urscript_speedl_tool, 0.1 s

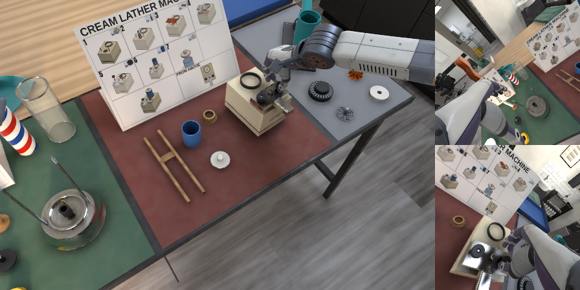R 156 657 626, -1 100 0, -47 -1 88, 30, tips 14 23 125, 24 67 125, 6 68 125, -10 40 66, -21 39 60. L -311 385 200, 0 100 0, 54 0 -84, 96, tips 15 12 123, 21 -106 124, 4 -106 125, -13 -107 122, -28 -104 102. Camera 794, 0 84 54, 100 0 0

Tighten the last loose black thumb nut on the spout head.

speedl(in_tool([0.000, 0.000, 0.000, 0.00, 0.00, 0.00]), a=5) # right
rq_move(180) # right
set_thumb([0.000, 0.000, 0.000]) # right
set_index([0.000, 0.000, 0.000]) # right
set_middle([0.000, 0.000, 0.000]) # right
set_ring([0.000, 0.000, 0.000]) # right
set_little([0.000, 0.000, 0.000]) # right
speedl(in_tool([0.000, 0.000, 0.000, 0.00, 0.00, 0.00]), a=5) # left
rq_move(0) # left
set_thumb([0.000, 0.000, 0.000]) # left
set_index([0.000, 0.000, 0.000]) # left
set_middle([0.000, 0.000, 0.000]) # left
set_ring([0.000, 0.000, 0.000]) # left
set_little([0.000, 0.000, 0.000]) # left
